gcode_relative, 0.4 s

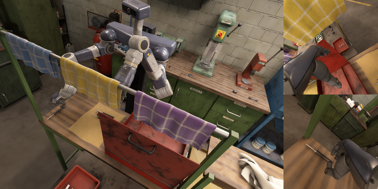R 570 -256 51, -1 0 -100, 7 -100 0, 11, tips 18 28 106, 18 66 108, 7 43 74, -10 40 66, -21 39 59. L 562 189 399, 0 0 -100, -100 0 0, 96, tips 15 12 123, 21 -106 124, 4 -106 125, -13 -107 122, -28 -104 102. Base. Camera 1013 450 873, -71 -24 -66, -44 89 15

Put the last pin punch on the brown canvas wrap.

T1 G91 G1 X5.2 Y-12.5 Z-19.3 A-0.2 B-0.1 C-3.6 S11.6
